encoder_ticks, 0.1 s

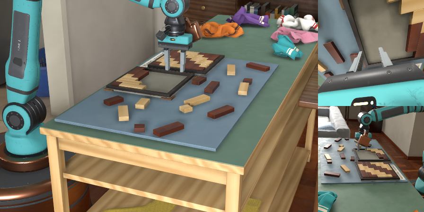R joints 7 5 102 0 74 -84, 691 -78 71, -1 1 -100, -97 23 1, 45. Camera 938 -1744 612, -17 91 -38, 98 18 -1
2130,2103,3204,2052,2888,1090,45

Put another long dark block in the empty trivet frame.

2136,2177,3114,2046,2899,1081,45
